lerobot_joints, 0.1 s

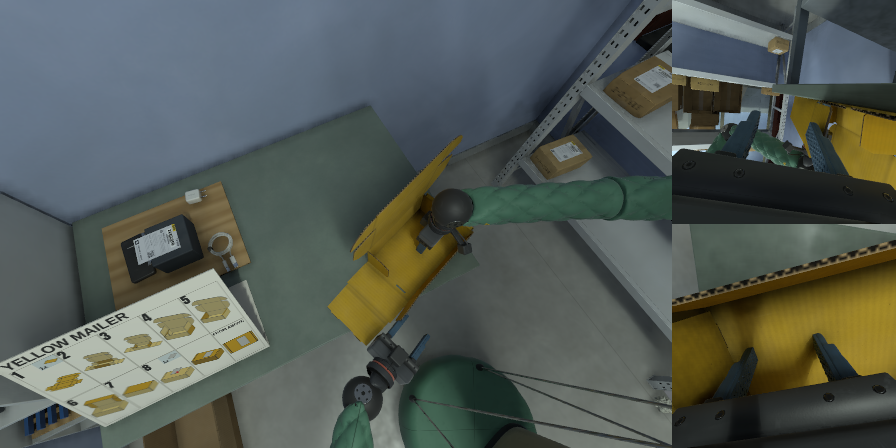R joints 23 39 -53 106 -139 89 -133, 597 -186 815, 0 0 -100, -7 100 0, 70. L joints 13 46 -64 107 127 -26 72, 461 28 836, 9 -96 -25, 99 7 9, 58. Torso joints 914. Base. Camera 528 198 1655, 31 -24 -92, -66 -75 -3
{"right_j1.pos": 22.6, "right_j2.pos": 38.7, "right_j3.pos": -53.3, "right_j4.pos": 106.1, "right_j5.pos": -139.3, "right_j6.pos": 88.5, "right_j7.pos": -133.2, "right_grip.pos": 63, "left_j1.pos": 13.0, "left_j2.pos": 46.2, "left_j3.pos": -64.1, "left_j4.pos": 106.6, "left_j5.pos": 127.0, "left_j6.pos": -25.6, "left_j7.pos": 72.3, "left_grip.pos": 53, "t1.pos": 914.3, "forward.pos": 0.0, "left.pos": 0.0, "turn_left.pos": 0.0}

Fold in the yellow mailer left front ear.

{"right_j1.pos": 22.3, "right_j2.pos": 38.5, "right_j3.pos": -53.6, "right_j4.pos": 105.3, "right_j5.pos": -139.6, "right_j6.pos": 87.7, "right_j7.pos": -133.4, "right_grip.pos": 63, "left_j1.pos": 14.0, "left_j2.pos": 46.0, "left_j3.pos": -63.5, "left_j4.pos": 105.5, "left_j5.pos": 127.4, "left_j6.pos": -26.8, "left_j7.pos": 72.8, "left_grip.pos": 53, "t1.pos": 913.4, "forward.pos": 0.1, "left.pos": 0.0, "turn_left.pos": 0.0}
